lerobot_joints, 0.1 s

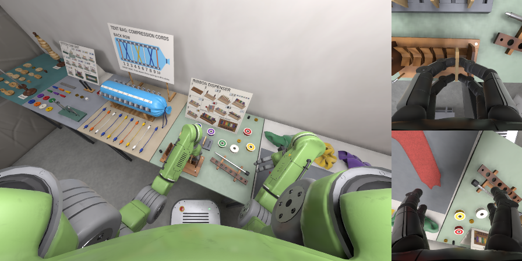R joints 40 -37 63 91 108 162 -22, 304 -386 167, 0 0 -100, 0 100 0, 126, tips 18 -74 147, 18 74 147, -18 74 147, -18 -74 147. L joints -30 -16 42 83 125 141 -138, 393 18 97, -1 0 -100, -39 -92 0, 1, tips 18 9 145, 18 -8 145, -18 -9 144, -18 8 145. Torso joints 813. Base. Head 0 57. Camera 102 -1 826, 54 0 -84, 0 -100 0
{"right_j1.pos": 40.0, "right_j2.pos": -37.3, "right_j3.pos": 63.3, "right_j4.pos": 91.4, "right_j5.pos": 107.9, "right_j6.pos": 161.7, "right_j7.pos": -22.2, "right_grip.pos": 100, "right_thumb_x.pos": 18.4, "right_thumb_y.pos": -73.8, "right_thumb_z.pos": 146.7, "right_index_x.pos": 18.4, "right_index_y.pos": 73.6, "right_index_z.pos": 146.7, "right_middle_x.pos": -18.4, "right_middle_y.pos": 73.6, "right_middle_z.pos": 146.7, "right_ring_x.pos": -18.4, "right_ring_y.pos": -73.6, "right_ring_z.pos": 146.7, "left_j1.pos": -29.8, "left_j2.pos": -15.7, "left_j3.pos": 41.8, "left_j4.pos": 83.0, "left_j5.pos": 125.2, "left_j6.pos": 141.3, "left_j7.pos": -137.7, "left_grip.pos": 1, "left_thumb_x.pos": 18.4, "left_thumb_y.pos": 8.7, "left_thumb_z.pos": 145.4, "left_index_x.pos": 18.4, "left_index_y.pos": -8.4, "left_index_z.pos": 144.6, "left_middle_x.pos": -18.4, "left_middle_y.pos": -8.7, "left_middle_z.pos": 144.5, "left_ring_x.pos": -18.4, "left_ring_y.pos": 8.5, "left_ring_z.pos": 144.9, "t1.pos": 813.2, "forward.pos": 0.0, "left.pos": 0.0, "turn_left.pos": 0.0, "pan.pos": 0.1, "tilt.pos": 57.2}

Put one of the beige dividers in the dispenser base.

{"right_j1.pos": 40.0, "right_j2.pos": -37.2, "right_j3.pos": 63.3, "right_j4.pos": 91.4, "right_j5.pos": 107.9, "right_j6.pos": 161.7, "right_j7.pos": -22.2, "right_grip.pos": 100, "right_thumb_x.pos": 18.4, "right_thumb_y.pos": -73.8, "right_thumb_z.pos": 146.7, "right_index_x.pos": 18.4, "right_index_y.pos": 73.6, "right_index_z.pos": 146.7, "right_middle_x.pos": -18.4, "right_middle_y.pos": 73.6, "right_middle_z.pos": 146.7, "right_ring_x.pos": -18.4, "right_ring_y.pos": -73.6, "right_ring_z.pos": 146.7, "left_j1.pos": -29.9, "left_j2.pos": -15.7, "left_j3.pos": 41.1, "left_j4.pos": 83.4, "left_j5.pos": 125.9, "left_j6.pos": 140.1, "left_j7.pos": -137.2, "left_grip.pos": 0, "left_thumb_x.pos": 18.4, "left_thumb_y.pos": 0.8, "left_thumb_z.pos": 142.0, "left_index_x.pos": 18.4, "left_index_y.pos": 2.5, "left_index_z.pos": 139.6, "left_middle_x.pos": -18.4, "left_middle_y.pos": 2.5, "left_middle_z.pos": 139.5, "left_ring_x.pos": -18.4, "left_ring_y.pos": -3.4, "left_ring_z.pos": 139.8, "t1.pos": 813.2, "forward.pos": 0.0, "left.pos": -0.1, "turn_left.pos": 0.0, "pan.pos": -0.1, "tilt.pos": 57.2}
